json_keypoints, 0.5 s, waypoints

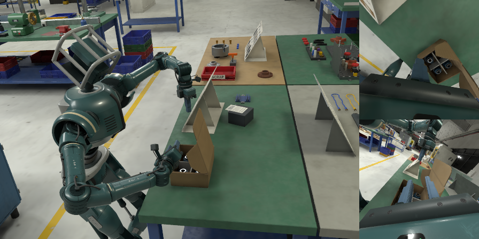R 413 -93 233, -1 100 0, 77 1 64, 32. L 412 229 244, 5 -2 -100, 66 -75 5, 0. Base. Camera 765 -1264 986, -23 86 -46, 97 22 -8
{"right": {"points": [413.9, -212.9, 232.7, 392.9, -93.1, 216.0, 432.5, -92.7, 249.3]}, "left": {"points": [405.9, 231.7, 363.6, 418.1, 221.9, 244.2, 405.0, 237.0, 243.3]}, "base": [0.0, 0.0, 0.000]}

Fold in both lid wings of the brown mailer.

{"right": {"points": [414.1, -212.8, 232.7, 393.0, -93.0, 215.9, 432.7, -92.5, 249.2]}, "left": {"points": [413.7, 220.9, 372.8, 415.6, 211.3, 252.7, 411.9, 230.9, 252.8]}, "base": [0.0, -0.1, 0.000]}
